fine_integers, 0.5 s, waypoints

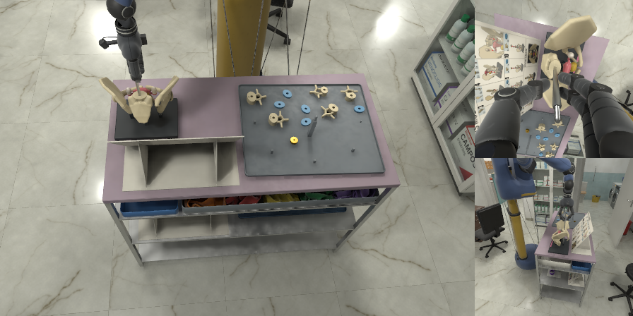R 182 -821 1181, 0 0 -100, -87 50 0, 12, tips 0 -18 176, 15 17 178, -15 16 178. Base. Camera 1012 -1221 2159, -34 38 -86, 67 74 6
18217,-82144,118132,15743,-27171,-2,1199,0,-1799,17637,1517,1685,17799,-1517,1614,17779,0,0,0

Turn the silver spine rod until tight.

17568,-81923,118080,26529,-16785,-41,1213,0,-1810,17635,1517,1716,17789,-1517,1646,17791,2,-3,-2
